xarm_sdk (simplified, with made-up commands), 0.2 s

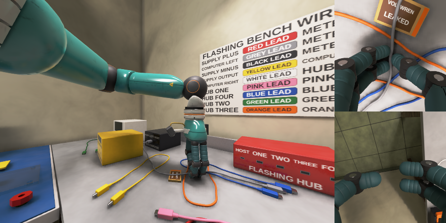R 328 -538 182, 0 0 -100, 9 100 0, 20, tips 0 -19 129, 12 18 130, -12 18 130. L 441 241 18, 0 0 -100, 55 83 1, 0, tips 0 10 146, 12 -8 147, -12 -7 147. Base. Head 46 0. Camera 161 65 187, 70 72 0, 72 -70 0
right.set_servo_cartesian([327.9, -537.7, 182.1, -180.0, 0.0, 174.6])
right.set_gripper_position(137)
right.move_thumb(0.0, -19.1, 129.5)
right.move_index(11.5, 18.3, 130.4)
right.move_middle(-11.5, 18.3, 130.4)
left.set_servo_cartesian([440.8, 241.3, 17.6, 179.7, 0.1, 146.3])
left.set_gripper_position(2)
left.move_thumb(0.0, 9.8, 146.4)
left.move_index(11.5, -8.0, 147.3)
left.move_middle(-11.5, -7.3, 147.4)
base.move(0.0, 0.0, 0.0)
head.move(45.9, 0.0)

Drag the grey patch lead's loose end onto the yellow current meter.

right.set_servo_cartesian([328.1, -537.7, 182.1, -180.0, 0.0, 174.6])
right.set_gripper_position(136)
right.move_thumb(0.0, -18.9, 129.4)
right.move_index(11.5, 18.4, 130.3)
right.move_middle(-11.5, 18.4, 130.3)
left.set_servo_cartesian([440.4, 240.9, 15.8, 179.9, 0.0, 146.3])
left.set_gripper_position(0)
left.move_thumb(0.0, 7.8, 145.4)
left.move_index(11.5, -1.0, 146.3)
left.move_middle(-11.5, -0.3, 146.4)
base.move(0.1, -0.1, 0.0)
